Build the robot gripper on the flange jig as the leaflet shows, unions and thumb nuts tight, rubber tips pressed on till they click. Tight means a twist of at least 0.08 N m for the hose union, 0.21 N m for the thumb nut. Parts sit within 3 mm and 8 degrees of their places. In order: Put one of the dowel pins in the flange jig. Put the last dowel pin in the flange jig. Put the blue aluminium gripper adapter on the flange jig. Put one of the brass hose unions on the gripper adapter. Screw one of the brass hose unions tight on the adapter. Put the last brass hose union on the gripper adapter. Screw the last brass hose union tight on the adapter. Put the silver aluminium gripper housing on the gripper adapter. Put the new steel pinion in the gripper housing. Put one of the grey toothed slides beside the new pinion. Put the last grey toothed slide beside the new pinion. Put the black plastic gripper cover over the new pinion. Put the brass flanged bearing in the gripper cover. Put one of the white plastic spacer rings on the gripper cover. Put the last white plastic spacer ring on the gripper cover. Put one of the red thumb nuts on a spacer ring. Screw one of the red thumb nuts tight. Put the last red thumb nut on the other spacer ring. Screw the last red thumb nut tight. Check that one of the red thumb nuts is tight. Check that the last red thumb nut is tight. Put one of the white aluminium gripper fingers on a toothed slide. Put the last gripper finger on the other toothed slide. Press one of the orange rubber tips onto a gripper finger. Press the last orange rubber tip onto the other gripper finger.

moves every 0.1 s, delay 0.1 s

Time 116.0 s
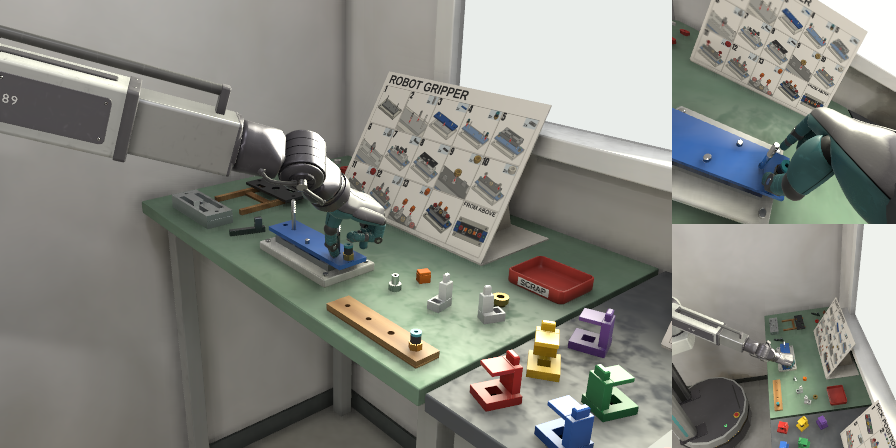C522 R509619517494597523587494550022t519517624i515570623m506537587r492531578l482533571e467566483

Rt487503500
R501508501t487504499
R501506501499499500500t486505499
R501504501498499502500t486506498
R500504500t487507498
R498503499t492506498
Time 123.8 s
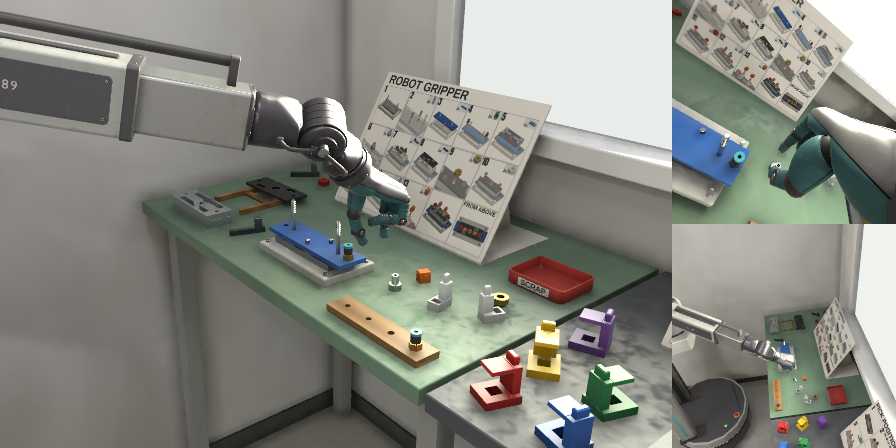C522 R519608498502600503583497555010t515527622i515567623m506536586r492531578l482532570e472554475

R513494443479498488500i500501500
R511494442479498487500i500501500m500500501
R510494444480498488500
R510496447483498490500
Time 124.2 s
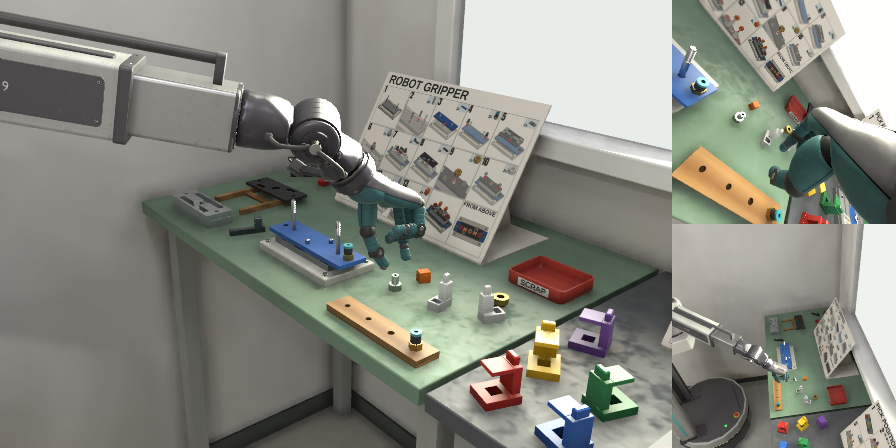C522 R524605472519595475581499558010t515527622i515568623m506536587r491531578l481532571e469552465

R510501453486499491500r501500500
R509508462489499493500
R507515475493499496500
R504519486496500498500r500500499
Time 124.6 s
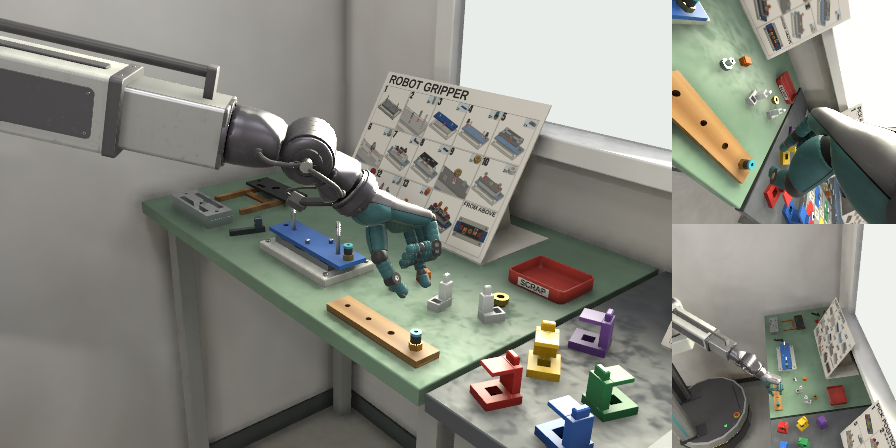C522 R528608455529588462580500560010t515527622i515568623m506536587r492531579l482532571e469557456

R502513495
R500505500499500499500
hold
hold
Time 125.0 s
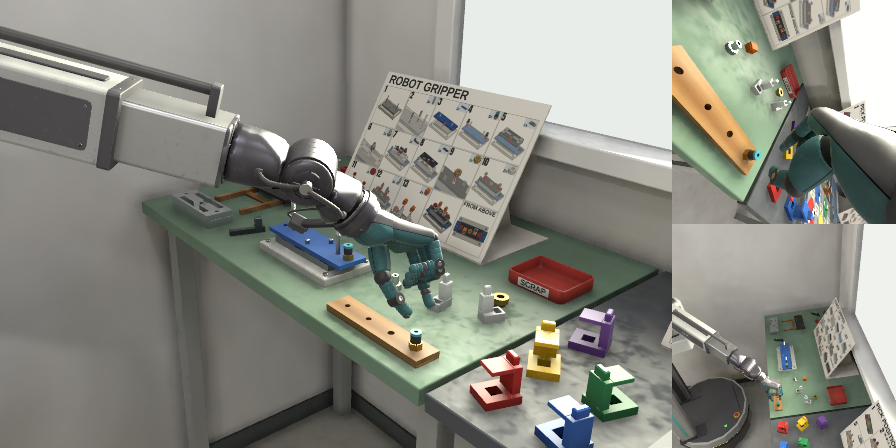C522 R528611453530587460580500560010t515527622i515568623m506536587r492531578l482532571e469560455

hold
hold
R500511501499500500500
R500521502
R500523502
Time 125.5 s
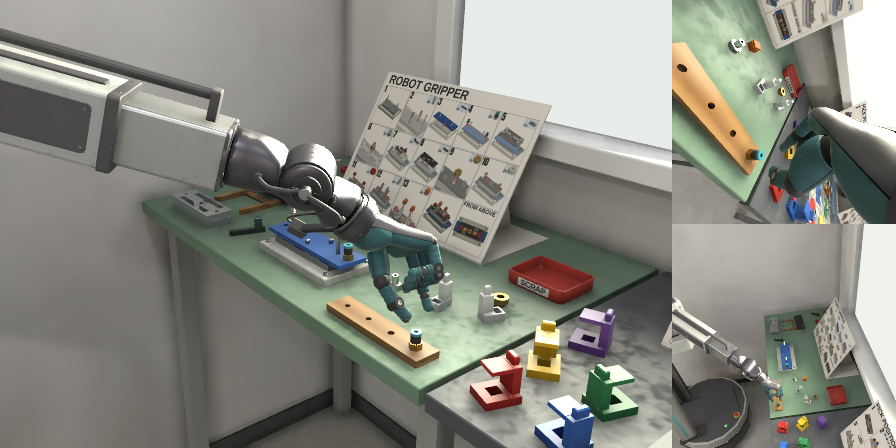C522 R528616454530586460580500560010t515527622i515568623m506536587r492531578l482532571e469563456

R500521502
R500517501
R500512501
R500506501
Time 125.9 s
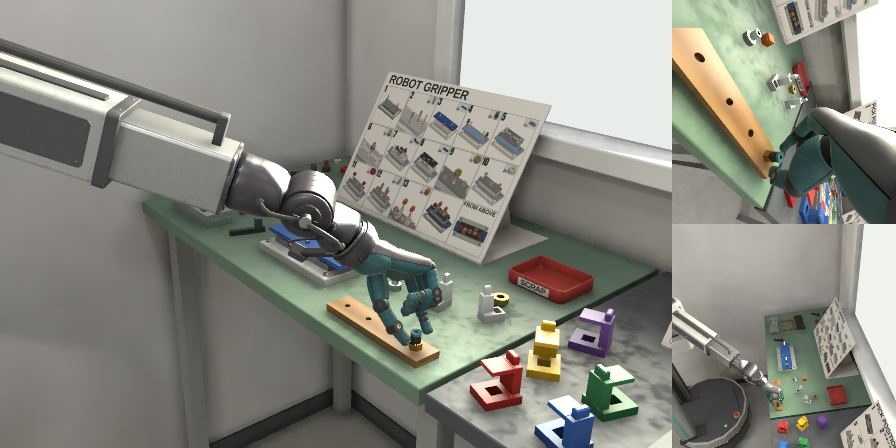C522 R528623454530586460580500560010t515527622i515568623m506536587r492531578l482532571e469570456

hold
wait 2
Rt500503500i500496499
Rt500505500i501494499
Ri501497500
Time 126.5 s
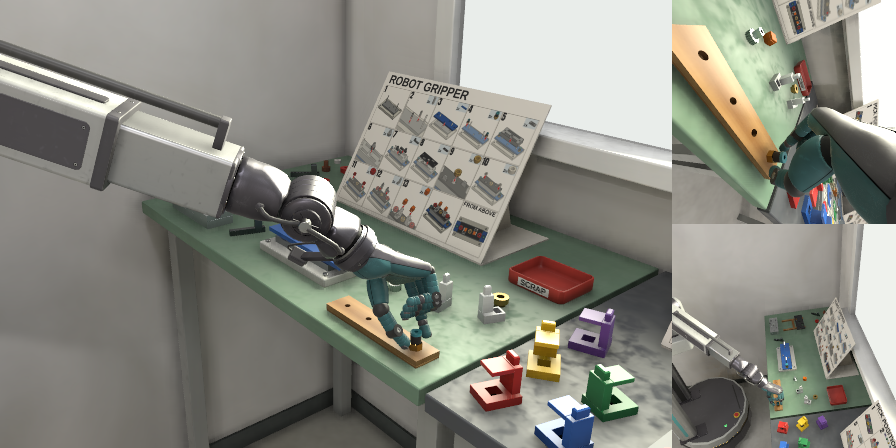C522 R528624454530586460580500560004t515530622i516563622m506536587r492531578l482532571e469570456

Rt500504500i500501500
Rt500504500i500501500
Rt500504500i500498500
Rt500504500i500498500
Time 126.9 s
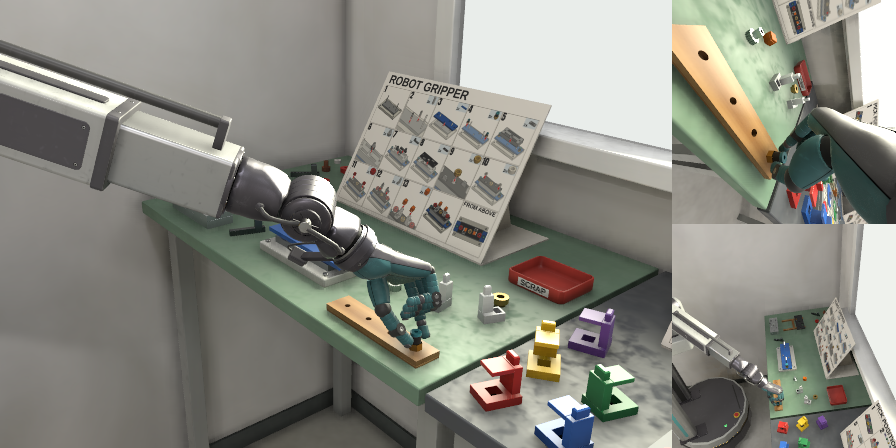C522 R528624454530586460580500560000t515535622i516563622m506536587r492531578l482532571e469570456

Rt500504500i500499500
Rt500502499
Rt501507497i501493499m500499498r500499497l501500498
Rt501513495i502487497m500498496r500499496l502499496
Rt501510496i501490498m500498496r500499496
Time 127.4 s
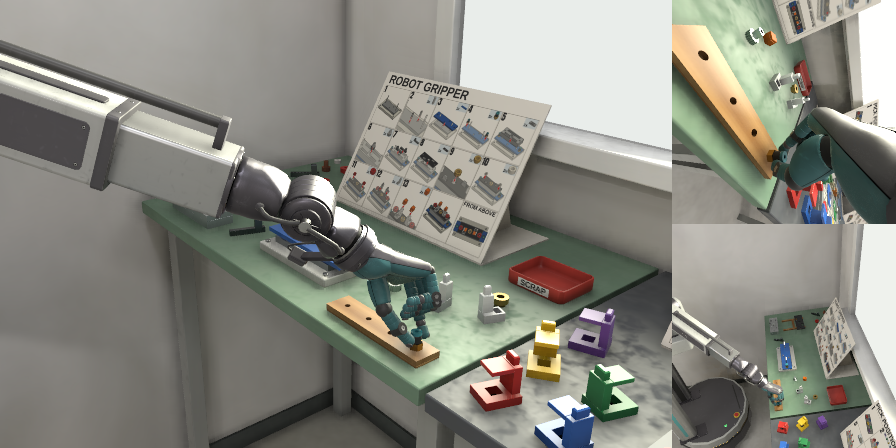C522 R528624454530586460580500560000t515537622i516563622m506536586r492531577l482532569e469570456

Rt501512496i502488497m500498496r500499496l502499496
Rm500498496r500499496l501499496
Ri502488497m501499496r500499496l501499496
Rt501513495i501488497m501499496r500499496l501499496
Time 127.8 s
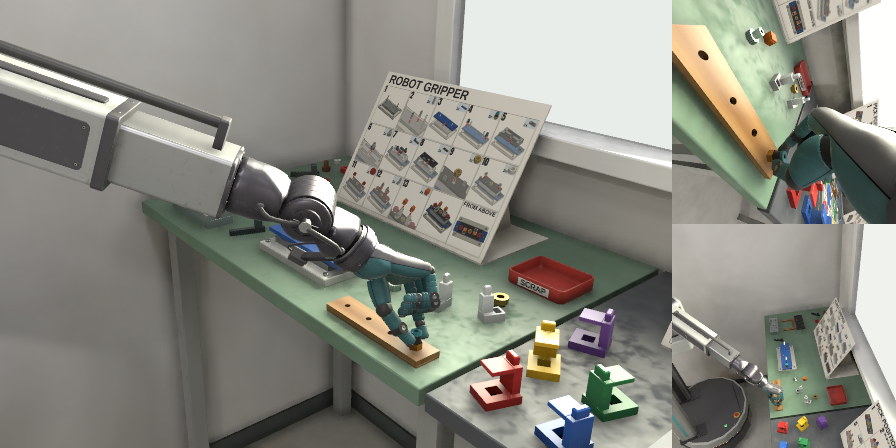C522 R528624454530586460580500560000t515537622i516562622m506533581r492530573l483530564e469570456

Ri501487497m500499496r500499496l501500496
R501497501m500499496r500499496
R500491501t501514495i502486497m500499496r500499496
R500487501t502515494m500499496r500500496l500501498
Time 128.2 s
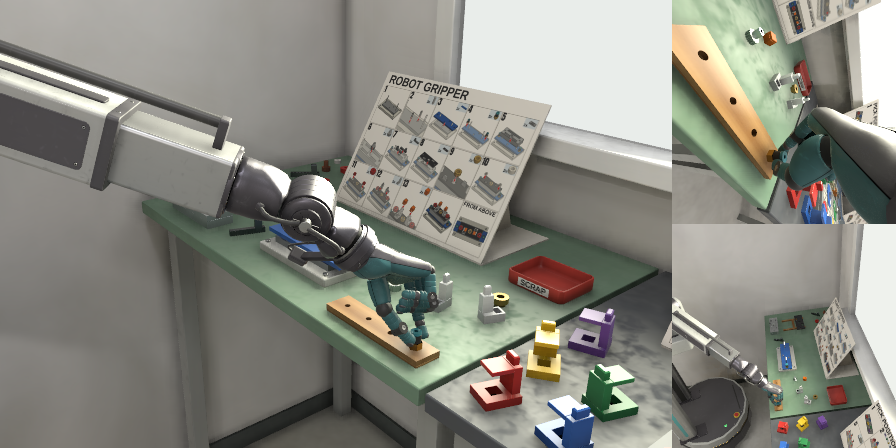C522 R528623454530586460580500560000t515537622i516561622m507532576r492529568l484530559e469569456

R501484501m500500497
R501487501t502516494m500500497r500500497
Rm500501498r500500497
Rt502517493i502486496m500501498
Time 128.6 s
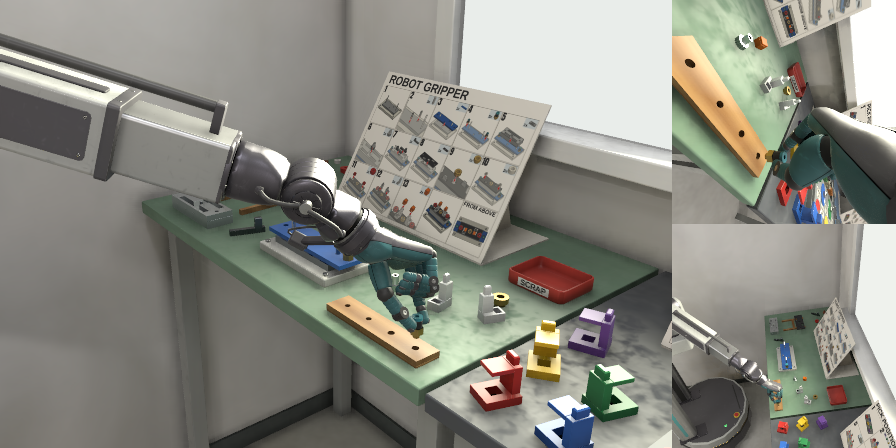C522 R528617454530587460580500560000t515537622i516561622m507532572r492528565l483531557e469565456

hold
hold
R500486502500498500500
R499471504500496500500
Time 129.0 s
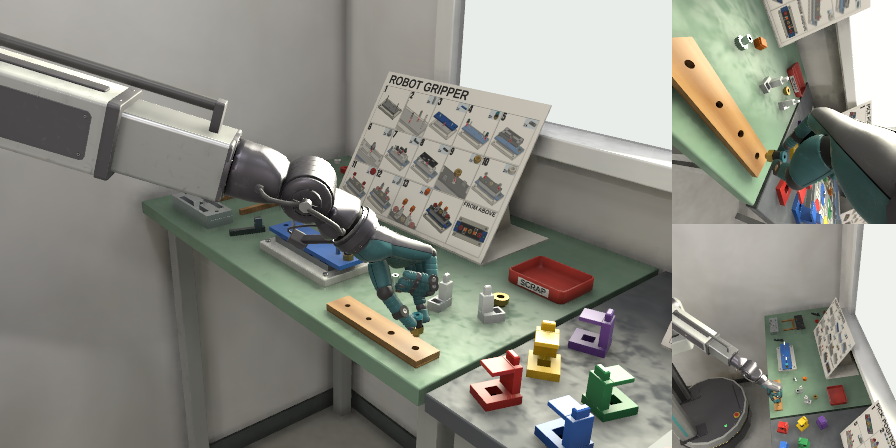C522 R528617454530587460580500560000t515537622i516561622m507533570r492528564l483531557e469563456

R496459509500494500500
R492454517500491500500
R485460531500488500500
R478469544500486500500
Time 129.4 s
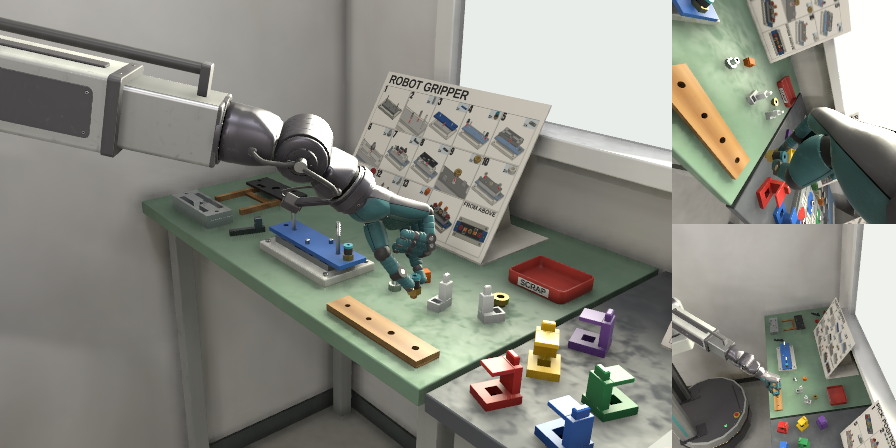C522 R526599459534586463573500569000t515537622i516561622m507533570r492528564l483531557e465548458

R473483553500484500500
R472494556500482500500
R471500557500481500500
R469501557500481500500
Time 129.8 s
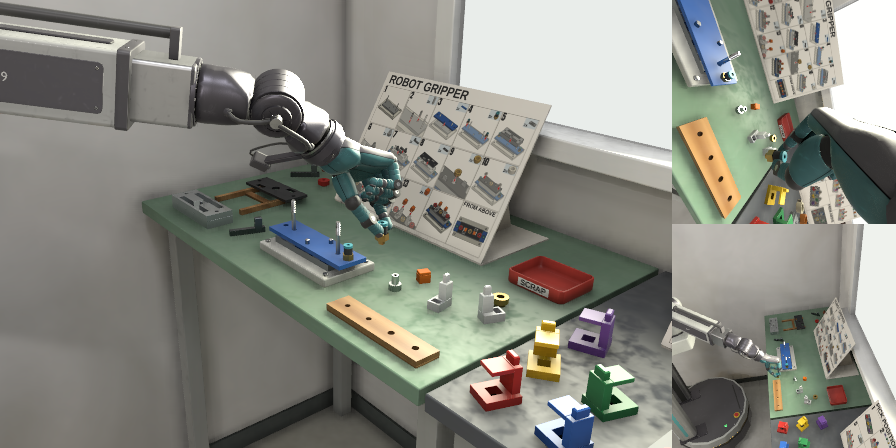C522 R513593485544586473551501586000t515537622i516561622m507533570r492528564l483531557e455544470

R469501558501480501500
R470502557501480501500
R470502557501480501500
R469503557501480500500
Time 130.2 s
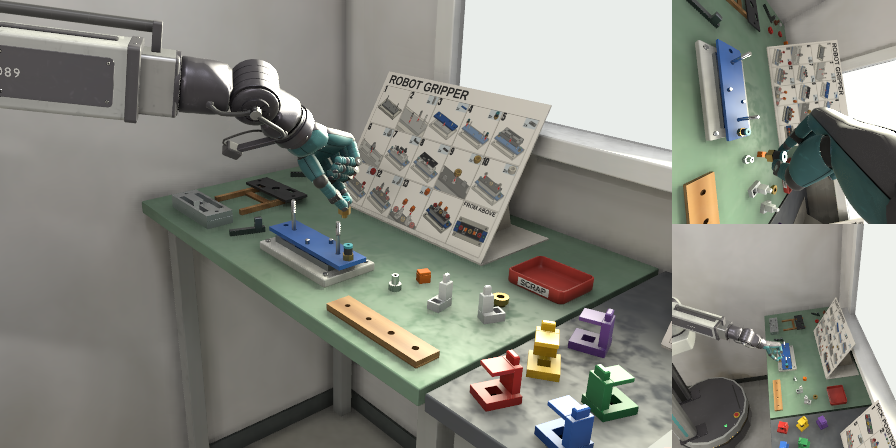C522 R500593509549586487525501597000t515537622i516561622m507533570r492528564l483531557e448544483

R470503557501480500500
R471503557500481501500
R472507557500483501500
R473513555501484501500
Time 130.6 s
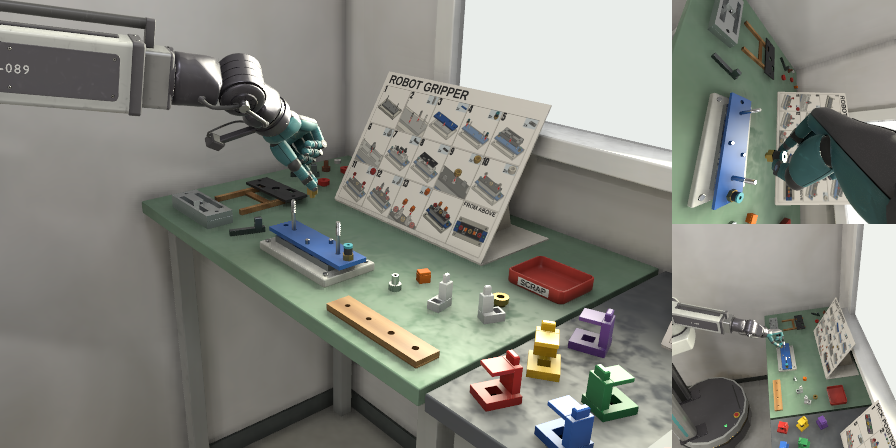C522 R489593531551586499500501600000t515537622i516561622m507533570r492528564l483531557e443545497

R478523545501487501500
R483531535501489500500
R490535522501492500500
R495535512501494501500
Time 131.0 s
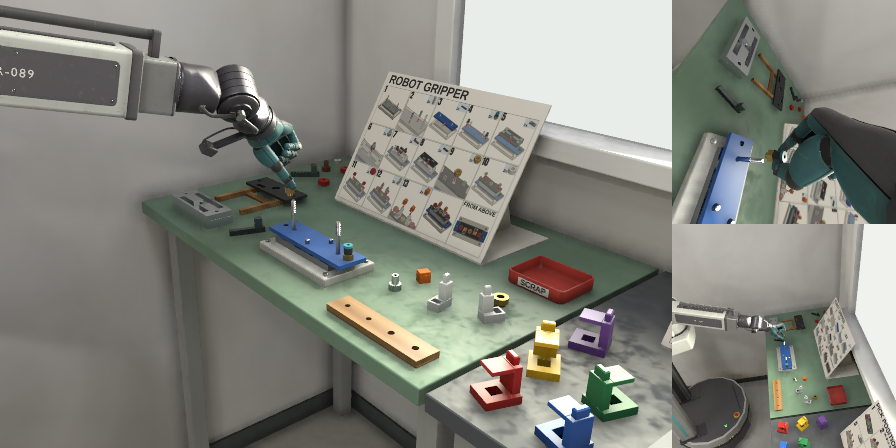C522 R480604549551586508483501598000t515537622i516561622m507533570r492528564l483531557e442554507

R498529505500496501500
R499521501
R500511500
hold
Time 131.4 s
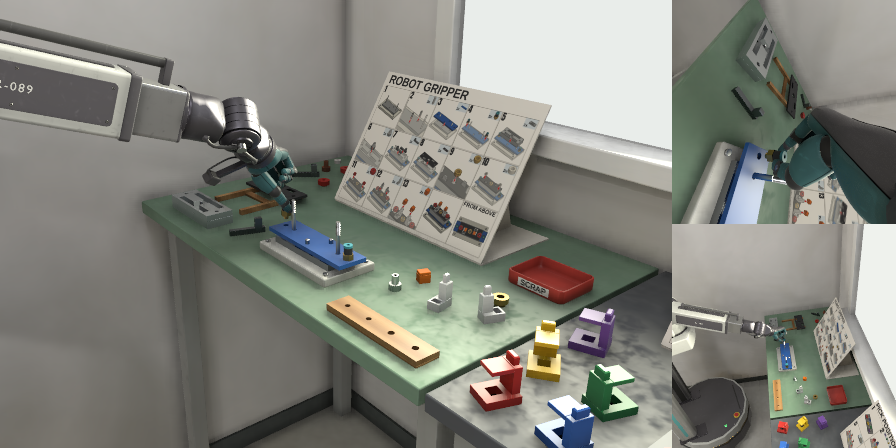C522 R479614551550586511478501598000t515537622i516561622m507533570r492528564l483531557e443562508

hold
hold
R500502499
R500504498499499501500
R500504499
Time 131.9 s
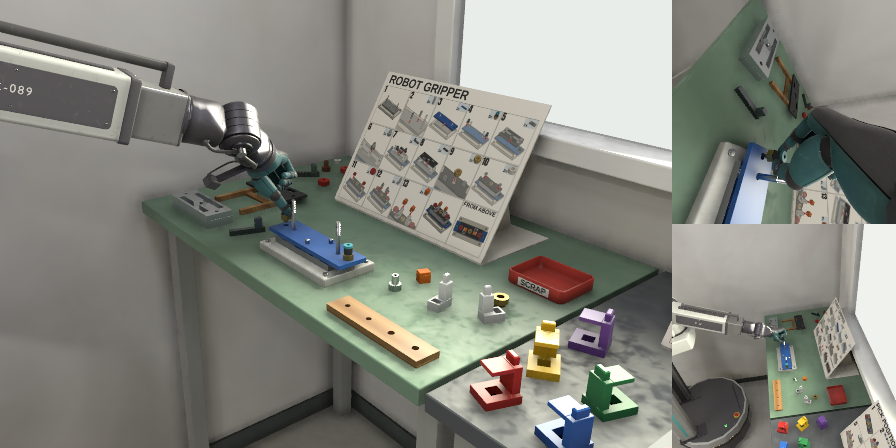C522 R479615550549586511478501597000t515537622i516561622m507533570r492528564l483531557e443562508

R501503500
hold
R501502500
hold
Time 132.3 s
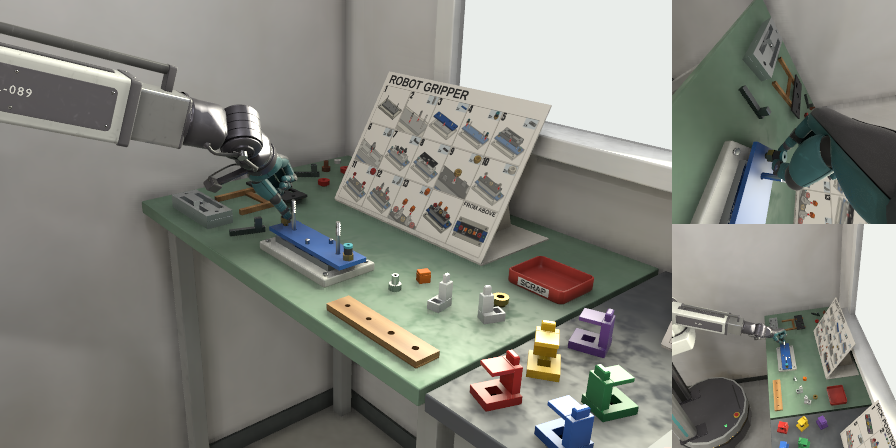C522 R479616550549587510477501597000t515537622i516561622m507533570r492528564l483531557e443563508

R500502501
hold
hold
R501500500
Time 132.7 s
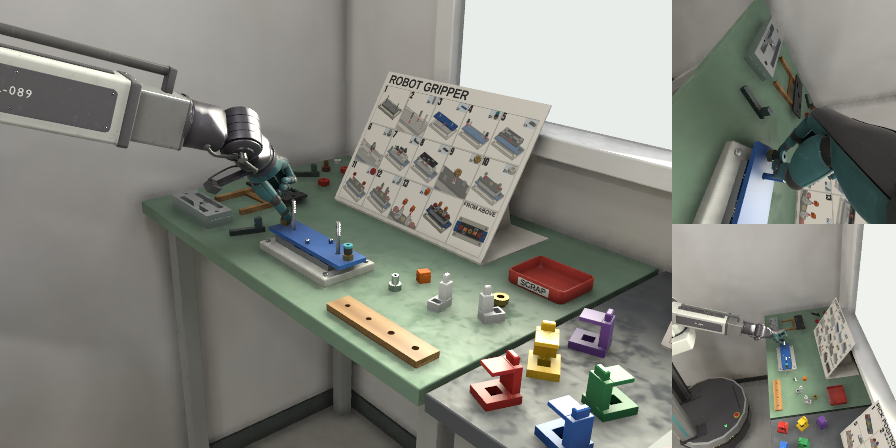C522 R479617550549587510477501597000t515537622i516562622m507533570r492528564l483531557e443563508

hold
hold
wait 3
R500501501500501500500
R500501501500504500500
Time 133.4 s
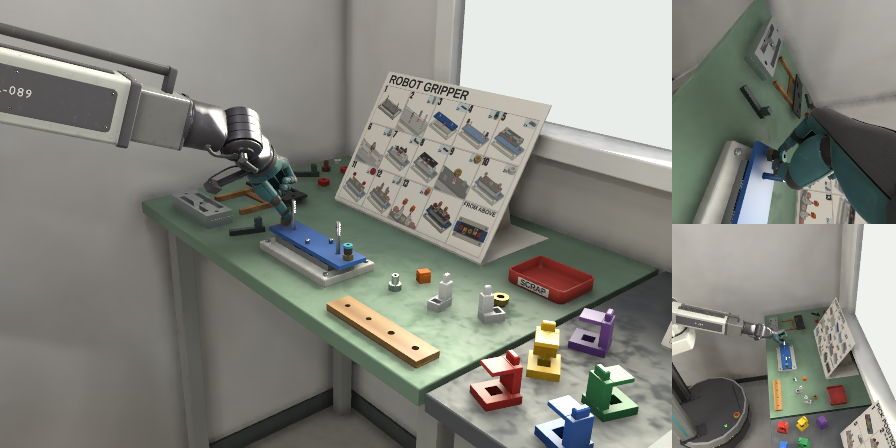C522 R479617550549587510478501598000t515538622i516562622m507533570r492528564l483531557e443564508

R500501501500513500500
R500501502500522500500
R499501502500527500500t503515494i503484495
R500501502500529500500
